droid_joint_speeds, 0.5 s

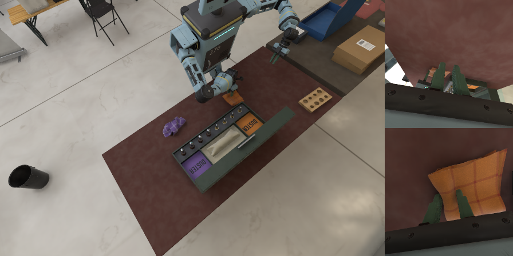R joints 79 18 -108 117 -127 81 25, 280 -36 815, 9 -1 -100, 99 -14 9, 30. L joints 74 83 -74 120 106 -63 -61, 345 316 970, 0 -50 -87, 100 0 0, 16. Torso joints 494. Base. Camera 887 -754 2036, -40 21 -89, 60 79 -9

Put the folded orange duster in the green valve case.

[0.00, -0.02, -0.03, 0.01, -0.10, 0.04, 0.05, 0.87, 0.00, 0.00, 0.00, 0.00, 0.00, 0.00, 0.00, 0.86, 0.000, 0.000, 0.000, 0.000]
